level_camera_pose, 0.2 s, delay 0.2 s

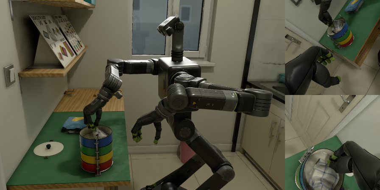R -210 497 1021, 0 100 0, -84 0 -54, 0, tips 15 43 124, 22 52 126, 2 49 126, -12 47 122, -28 49 109. L 34 455 850, -1 100 0, 92 1 -38, 50, tips 15 -15 125, 21 -79 126, 4 -80 125, -13 -79 122, -27 -82 109. Base. Camera 700, 1 31 95, 100 -3 0
R448624505500600500416500446000t500500500i500500500m500500500r500500500l500500500 L509614463499600500592501462050t500500500i500500500m500500500r500500500l500500500 B500500500

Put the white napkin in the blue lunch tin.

R444626504500600500416500446000t504531484i497480491m503492495r500501500 Ll500501500
